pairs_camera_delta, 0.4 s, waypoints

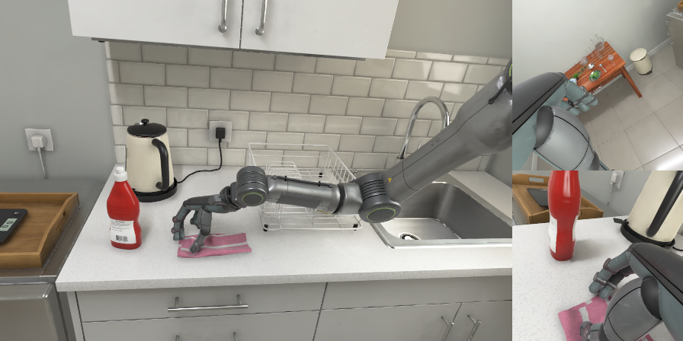R -184 185 915, -38 90 20, -72 -42 55, 43, tips 18 24 148, 28 84 149, 7 85 149, -12 48 79, -25 47 71. L 240 59 -105, -9 89 44, 99 2 16, 114, tips 18 13 147, 25 -124 148, 5 -124 149, -15 -125 145, -33 -123 122. Camera 603, 9 -89 -44

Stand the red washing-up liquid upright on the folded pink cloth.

R: position x=+0 y=-28 z=-9 rotation rx=+0.2 ry=-0.3 rz=+0.3 grip=+10 thumb thumb_x=+0 thumb_y=-5 thumb_z=+0 index index_x=+0 index_y=+7 index_z=+0 middle middle_x=+0 middle_y=+6 middle_z=+0 ring ring_x=+0 ring_y=+0 ring_z=+0 little little_x=+1 little_y=+0 little_z=-1 | L: position x=+0 y=+0 z=+0
